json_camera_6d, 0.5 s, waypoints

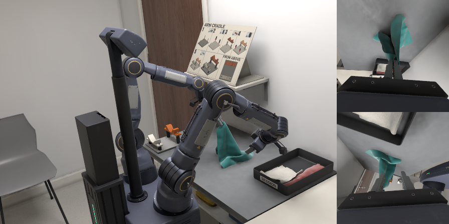R 363 156 1631, -29 43 85, -62 59 -51, 44. L 252 52 1793, 55 83 14, 61 -51 61, 2. Base. Camera 913, -11 -93 -35
{"right": {"position": [0.363, 0.156, 1.631], "rotation": [0.728, 0.679, -0.094, -0.620, 0.594, -0.513], "gripper": 0.044}, "left": {"position": [0.252, 0.052, 1.793], "rotation": [-0.571, 0.251, 0.781, 0.611, -0.505, 0.609], "gripper": 0.002}, "base": [0.000, 0.000, 0.000]}

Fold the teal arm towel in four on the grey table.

{"right": {"position": [0.330, 0.153, 1.647], "rotation": [0.534, 0.836, -0.126, -0.808, 0.461, -0.367], "gripper": 0.047}, "left": {"position": [0.234, 0.008, 1.785], "rotation": [-0.562, 0.079, 0.823, 0.671, -0.539, 0.510], "gripper": 0.001}, "base": [0.000, 0.000, 0.000]}
